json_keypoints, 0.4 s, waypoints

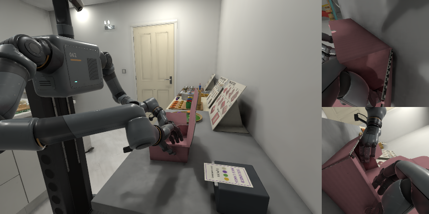R 562 -104 64, 46 36 -81, -6 92 38, 36, tips 17 22 123, 26 75 124, 6 74 124, -15 74 121. L 546 114 31, 86 14 -49, -6 98 18, 0, tips 18 -39 123, 24 -53 125, 6 -51 123, -14 -43 56. Base. Camera 638 -622 362, -23 94 -25, 97 23 -2
{"right": {"points": [506.4, -147.0, 160.8, 563.8, -129.7, 53.2, 560.5, -77.7, 74.5], "thumb": [16.7, 21.9, 123.0], "index": [26.1, 75.4, 124.5], "middle": [5.6, 74.0, 124.4], "ring": [-15.0, 73.7, 121.1]}, "left": {"points": [443.0, 96.9, 90.3, 545.3, 123.7, 32.9, 546.6, 104.1, 29.4], "thumb": [17.8, -38.6, 122.9], "index": [24.0, -53.4, 124.7], "middle": [5.6, -50.6, 123.2], "ring": [-13.6, -43.0, 55.9]}, "base": [0.0, 0.0, 0.000]}

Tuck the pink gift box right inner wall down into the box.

{"right": {"points": [493.1, -113.9, 152.6, 564.4, -124.4, 52.5, 561.2, -67.2, 60.9], "thumb": [16.7, 21.8, 123.7], "index": [26.1, 76.4, 124.5], "middle": [5.6, 72.8, 124.8], "ring": [-15.2, 73.0, 121.1]}, "left": {"points": [440.6, 101.9, 73.5, 545.6, 128.0, 20.8, 546.8, 108.4, 17.2], "thumb": [20.8, -64.3, 111.0], "index": [23.0, -37.7, 117.6], "middle": [5.6, -41.0, 117.3], "ring": [-13.5, -43.0, 55.8]}}
